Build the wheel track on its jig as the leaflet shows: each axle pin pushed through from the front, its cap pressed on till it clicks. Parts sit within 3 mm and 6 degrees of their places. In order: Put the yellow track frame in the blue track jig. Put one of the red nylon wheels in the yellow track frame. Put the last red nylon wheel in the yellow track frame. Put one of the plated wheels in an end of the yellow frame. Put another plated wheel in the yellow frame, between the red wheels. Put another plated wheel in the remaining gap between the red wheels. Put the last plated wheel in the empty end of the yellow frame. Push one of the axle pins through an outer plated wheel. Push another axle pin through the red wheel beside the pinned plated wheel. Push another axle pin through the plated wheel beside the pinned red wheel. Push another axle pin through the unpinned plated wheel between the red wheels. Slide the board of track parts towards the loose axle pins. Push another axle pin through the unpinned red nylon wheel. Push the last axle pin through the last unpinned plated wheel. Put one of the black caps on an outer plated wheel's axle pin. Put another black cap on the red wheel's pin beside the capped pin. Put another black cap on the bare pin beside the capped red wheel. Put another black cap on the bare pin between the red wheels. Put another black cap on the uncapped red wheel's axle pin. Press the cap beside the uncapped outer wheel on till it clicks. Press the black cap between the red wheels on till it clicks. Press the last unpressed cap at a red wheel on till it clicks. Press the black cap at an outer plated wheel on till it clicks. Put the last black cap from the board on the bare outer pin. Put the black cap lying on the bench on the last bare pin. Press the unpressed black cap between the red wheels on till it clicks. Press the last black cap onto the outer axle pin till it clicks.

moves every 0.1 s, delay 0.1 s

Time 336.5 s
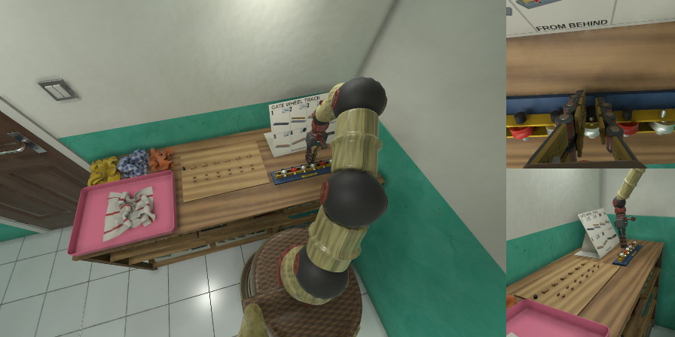C558 R579719398504598483597501525014e561574339

hold
R499498501
R499498502
R499499502
R499501500
R499503499
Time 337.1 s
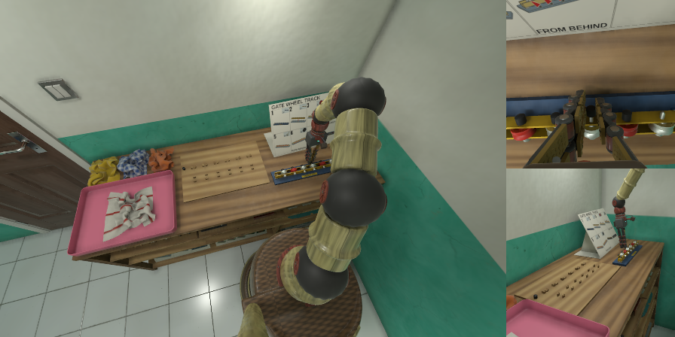C558 R579720399504598483597501525014e561575339

R499504499
R499504499
R499503499
R500502499
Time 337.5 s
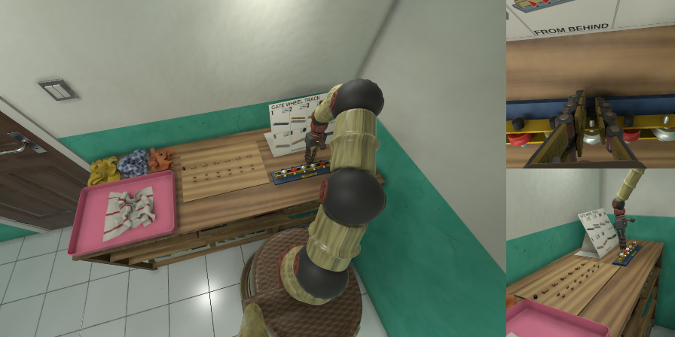C558 R579722399504598483597501525014e561577340

R500501499
R500501498
R499501498
R499500499
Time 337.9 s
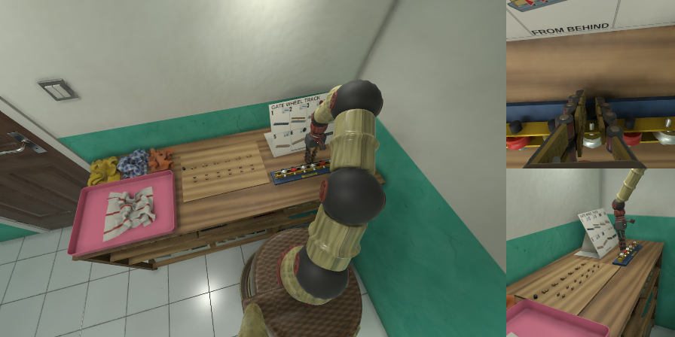C558 R579723399504598483597501525014e561578341

R499499499
hold
R499499499
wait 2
R499499499500500500515
R499499499500500500507
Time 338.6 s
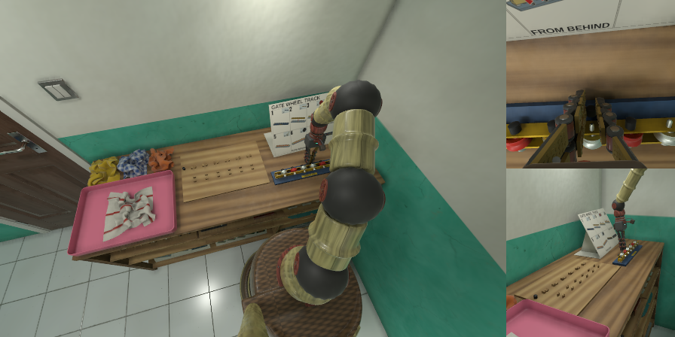C558 R579724399504598483597501525014e561578341

hold
hold
hold
hold
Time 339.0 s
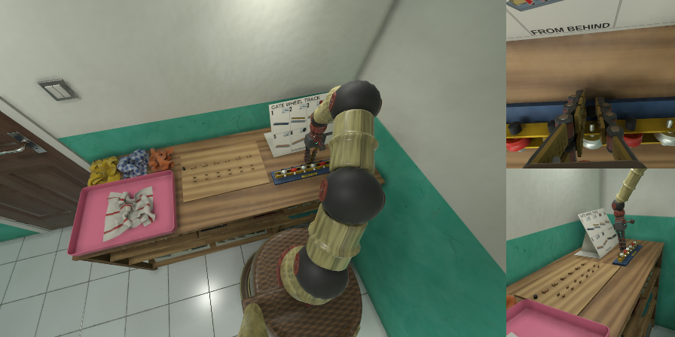C558 R579724399504598482597501525019e561578341

hold
hold
R500498499497500499500
R500499500493500498500
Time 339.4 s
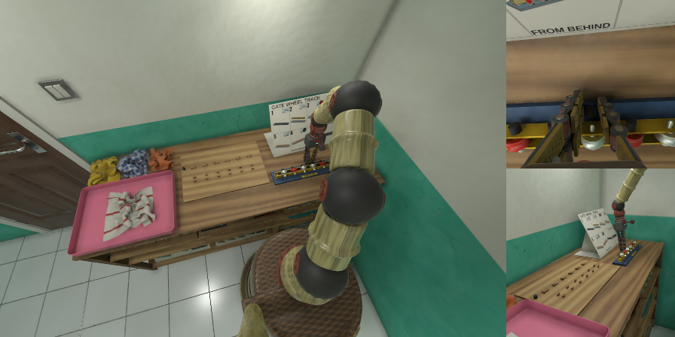C558 R579724399504598481597501525021e561579342

R499499501489500497500
R499499502487500496500
R499499501486500496500
R499499500485500496500
